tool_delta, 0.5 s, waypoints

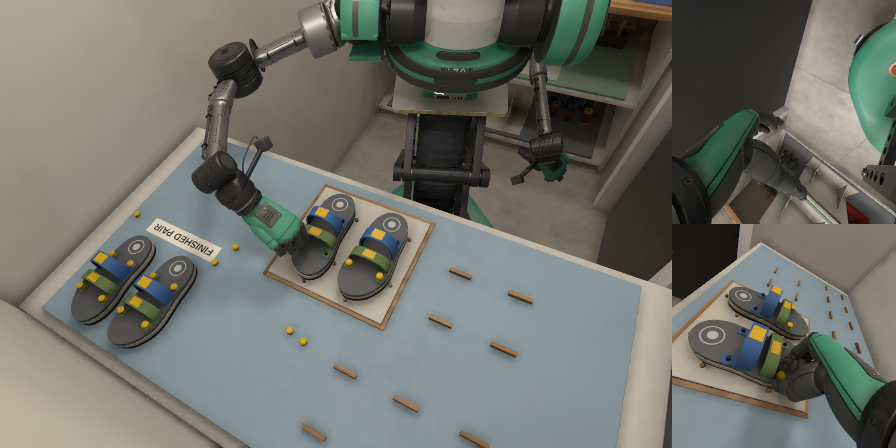R -152 695 457, 10 99 14, 79 0 -61, 5, tips 15 32 125, 16 60 126, 7 44 68, -10 42 60, -21 40 55. L 494 943 837, -5 61 79, -72 -57 39, 96, tips 15 12 123, 21 -106 124, 4 -106 125, -13 -107 122, -28 -104 102. Base. Camera 1596, -8 81 58, 99 10 0

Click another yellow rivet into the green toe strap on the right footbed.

R499499499500500500510t500495499i499510499m500500503r500499504l500500502 L500499500500500500500 B500500500
